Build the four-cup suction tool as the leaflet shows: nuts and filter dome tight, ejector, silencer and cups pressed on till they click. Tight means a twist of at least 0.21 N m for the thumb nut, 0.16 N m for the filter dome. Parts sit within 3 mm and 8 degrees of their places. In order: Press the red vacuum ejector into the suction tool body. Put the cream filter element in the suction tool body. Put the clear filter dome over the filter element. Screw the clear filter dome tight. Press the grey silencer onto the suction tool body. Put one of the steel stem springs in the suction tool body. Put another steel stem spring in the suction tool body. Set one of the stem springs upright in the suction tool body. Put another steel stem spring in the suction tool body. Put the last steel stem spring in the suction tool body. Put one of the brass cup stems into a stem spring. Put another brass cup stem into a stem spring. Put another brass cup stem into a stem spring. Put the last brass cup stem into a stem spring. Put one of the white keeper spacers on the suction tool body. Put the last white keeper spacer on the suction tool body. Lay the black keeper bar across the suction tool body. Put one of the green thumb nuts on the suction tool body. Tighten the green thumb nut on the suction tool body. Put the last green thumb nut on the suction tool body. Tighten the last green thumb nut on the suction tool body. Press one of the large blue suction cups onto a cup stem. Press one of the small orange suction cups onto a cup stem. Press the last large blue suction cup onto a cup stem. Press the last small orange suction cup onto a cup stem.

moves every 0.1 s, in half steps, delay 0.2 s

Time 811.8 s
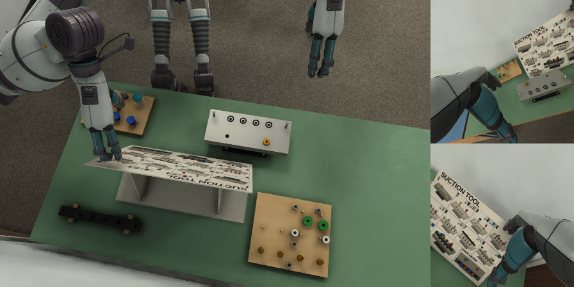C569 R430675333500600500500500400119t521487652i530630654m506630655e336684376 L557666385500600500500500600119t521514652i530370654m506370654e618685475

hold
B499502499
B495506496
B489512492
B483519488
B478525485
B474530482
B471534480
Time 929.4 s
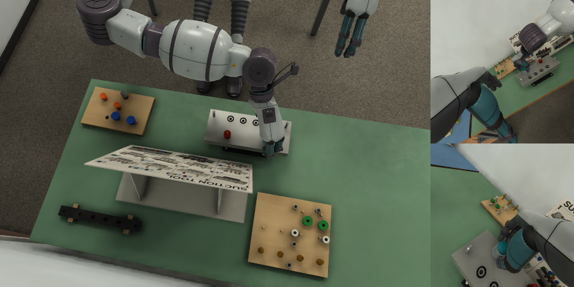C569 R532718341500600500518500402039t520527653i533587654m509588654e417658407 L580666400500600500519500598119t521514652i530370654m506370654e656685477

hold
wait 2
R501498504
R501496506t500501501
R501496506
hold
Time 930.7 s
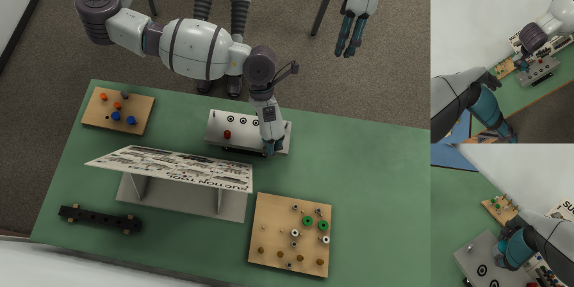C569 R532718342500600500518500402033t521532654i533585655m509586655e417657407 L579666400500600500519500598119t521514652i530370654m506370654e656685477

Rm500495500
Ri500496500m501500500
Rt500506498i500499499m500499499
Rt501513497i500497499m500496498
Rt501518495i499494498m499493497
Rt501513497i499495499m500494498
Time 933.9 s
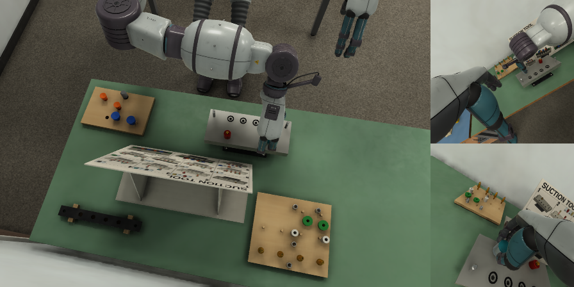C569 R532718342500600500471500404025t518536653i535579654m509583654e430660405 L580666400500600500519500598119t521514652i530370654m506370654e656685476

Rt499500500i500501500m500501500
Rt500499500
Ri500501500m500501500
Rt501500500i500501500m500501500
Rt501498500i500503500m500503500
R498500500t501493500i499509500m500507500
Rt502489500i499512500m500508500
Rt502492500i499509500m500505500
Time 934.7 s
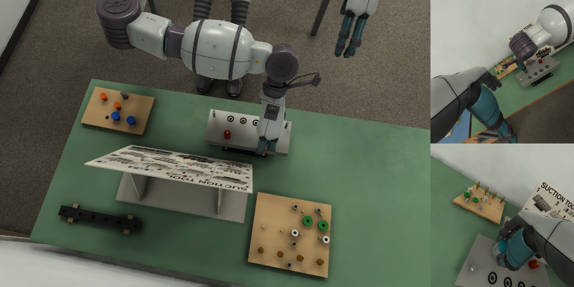C569 R532718342500600500470500405034t519532653i535584654m509587654e430660405 L579666400500600500519500598119t521514652i530370654m506370654e656686476

Rt502496500i499503500m500501500
Rt501500500
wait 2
R500484500e503482504
R500468500
R500450500
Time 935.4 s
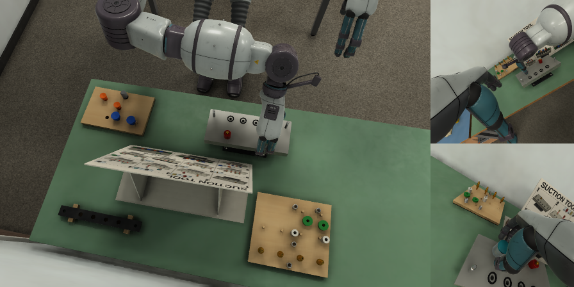C569 R532718342500600500470500405047t521524653i534592654m509592654e430659406 L579666400500600500519500598119t521514652i530370654m506370654e656685476

R498452502
R498440498
R492440501t501501500i500499500m500499500e495466505
R478448510500494502500t501504500i500496500m500496500e473466509
R459460520500488502500e445474508
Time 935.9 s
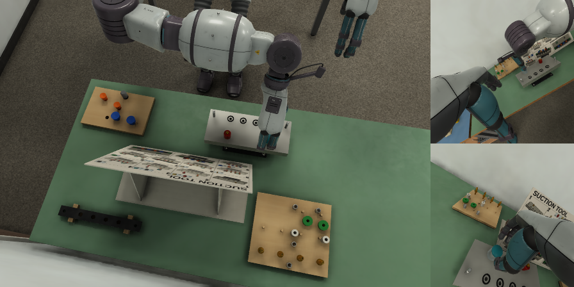C569 R531705342500600500470500405047t521524653i534592654m509592654e429652407 L580667400500600500519500598119t521514652i530370654m506370654e656685477

R435474524500482500500t500502500i500500501m500499500e415486514
R418498530502478500500t500508499i500497500m500497499e395506514
R412494531500476498500t500501500i500499500m501499500e384500524
R410508539502476500500t500504499i500496499m500497499
R413498537502476500500t500497501i500499500m500500501
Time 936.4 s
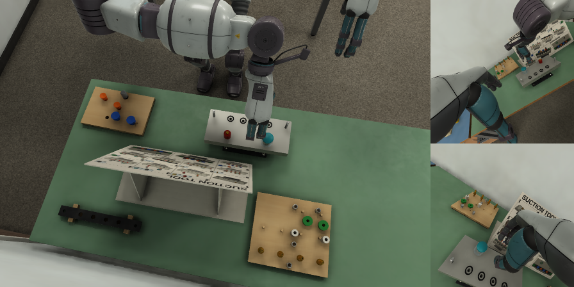C569 R518698348500600499483499402037t522531653i534588655m509587654e409650410 L579667400500600500519500598119t521514652i530370654m506370654e656686476

R413504537502476500500i500501500
R413504535502476500500i500501501e392514543
R411504535502474500500i500501500e397510548
R411504535502474502500e398510554
R411500535502476500500e403516557
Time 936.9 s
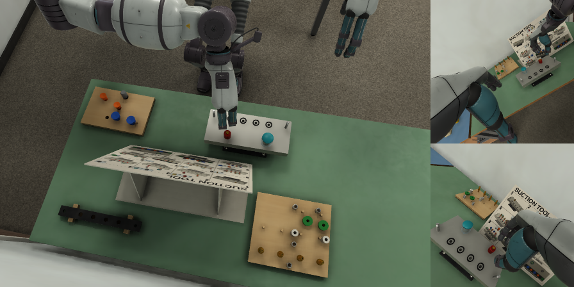C569 R496699357500600499504499400038t521529653i534587655m509587655e381653420 L580667400500600500519500598119t521514652i530370654m506370654e656686476

R413498535502476500500e404514563
R411506537502476500500
R411502537502476500500
R410504539502476500500
R409502537502476500500e417518581
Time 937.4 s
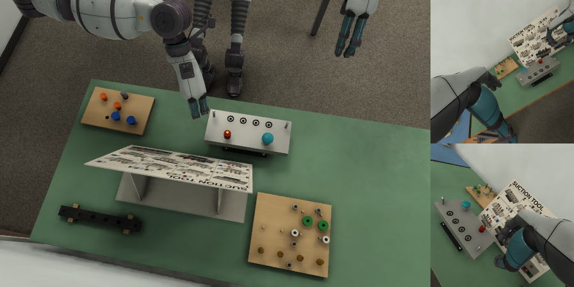C569 R474699366500600499525499403038t521528654i534587654m509587655e357657436 L580666400500600500519500598119t521514652i530370654m506370654e656686477

R409502535502476500500e422516584
R411502535502476500500e428518585
R413502535502476500500e435518586
R413502533502476500500e441514586
R412502531502476500500
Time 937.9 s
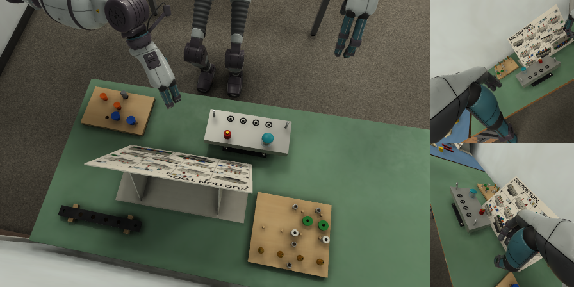C569 R451700376500600499545499411038t522528654i534587654m509587655e338662457 L579666400500600500519500598119t521514652i530370654m506370654e656686477

R411504533502476500500
R411506533502476500500
R411504535502476500500
R409506537502476500500
R412510539502476500500e469510583
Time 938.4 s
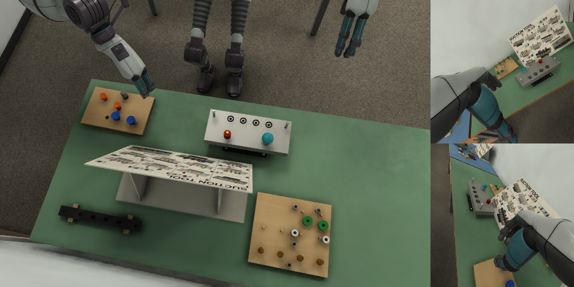C569 R429701384500600499563499422038t522528654i534587654m509587655e326667479 L579667400500600500519500598119t521514652i530370654m506370654e656686477

R417518536502476502500
R438530526502482502500
R458540516502490500500
R479552508502496500500
R491556504
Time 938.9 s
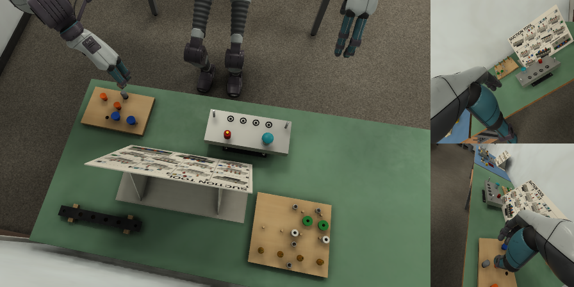C569 R410705393500600500576500435038t522528654i534587654m509587655e320671496 L579666400500600500519500598119t521514652i530370654m506370654e656685477

R500558500
R500558498e499510504
R500550498
R500538500
R500522502
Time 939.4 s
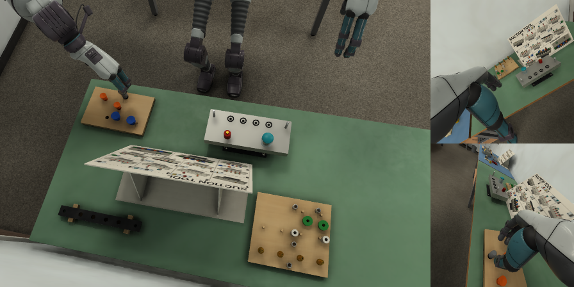C569 R408719393500600500577500436038t522528654i534587654m509587655e320675498 L579667400500600500519500598119t521514652i530370654m506370654e656685476

hold
hold
hold
R502510498t500504500i500497500m500496500
R503522495t500503499i500499500m500499499
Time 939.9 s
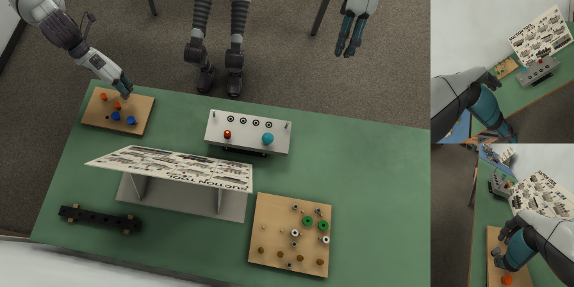C569 R408723393500600500577500436038t522528654i534587654m509587655e319675498 L580666400500600500519500598119t521514652i530370654m506370654e656685477

R503532495t500509498i500497499m500496498
R502532498t500502500i500499500m500499500
R500530500t500502500m500499500
R500526502t500506499i499497500m500497500
R500516500t500499500i500499500m500500501
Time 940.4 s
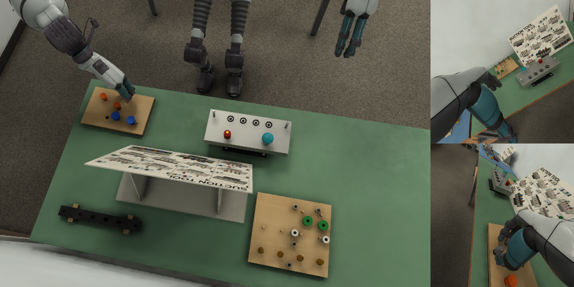C569 R409730393500600500577500436030t522534653i534585654m509584654e320678498 L579666400500600500519500598119t521514652i530370654m506370654e656685476

R500508500t500502500i500499500m500499500
Rt500495501m500501500
Rt500497501m500501500
hold
Rt500503500i500498500m500497500
Rt500505500i500496500m500495500
Rt500505500
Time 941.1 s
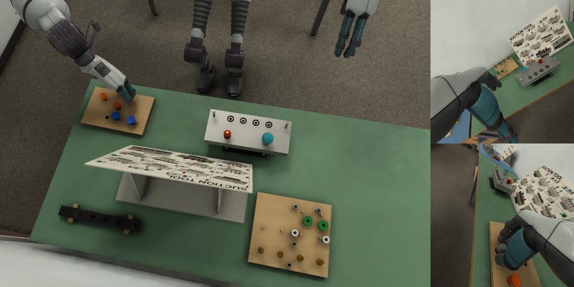C569 R409732393500600500577500436030t521533653i534583654m509583654e320678498 L579666400500600500519500598119t521514652i530370654m506370654e656685477

Rt500504500i500496500m500496500
Rt500504500i500496500m500495500
Rt500504500i500496500
Rt500504500i500496500m500495500
Rt500504500i500496500m500495500
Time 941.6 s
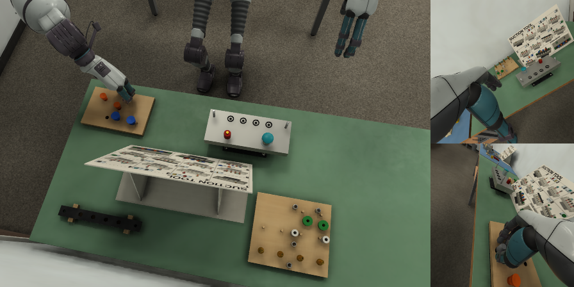C569 R409732393500600500577500436016t522540653i534577654m509576654e320678498 L579666400500600500519500598119t521514652i530370654m506370654e656685477

Rt500499500i500498500m501500500
Rt501510497i499496499m500496498
Rt502521492i498492497m499492495
Rt503530488i498488495m499487493
Rt502527489i498487495m499488494
